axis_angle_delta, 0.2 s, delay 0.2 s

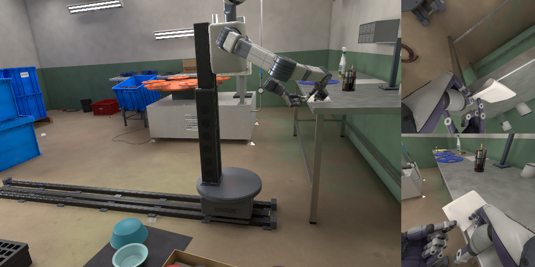R 507 6 821, -44 34 -83, 66 75 -5, 65, tips 15 -12 123, 14 92 126, 6 44 74, -10 40 67, -21 39 60. L 474 38 816, 100 7 0, -1 3 100, 0, tips 15 -39 126, 16 -52 126, 6 -45 63, -10 -43 56, -22 -42 51. Base. Camera 303 -1618 1146, -27 91 -30, 96 26 -7

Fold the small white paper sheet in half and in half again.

right position: -0.8 -1.7 0.0; rotation: -0.42 0.85 0.31 0.2; gripper: 7.1; thumb: -0.1 0.1 0.0; index: 0.2 1.3 -0.2; middle: 0.0 0.1 0.1; ring: 0.0 0.0 -0.1; little: 0.0 0.0 0.0
left position: 0.0 0.0 0.0; thumb: 0.2 -1.7 -0.6; index: 0.3 1.5 -0.5; middle: 0.0 0.0 0.0; ring: 0.0 0.0 0.0; little: 0.0 0.0 0.0
base: 0.0 0.0 0.0
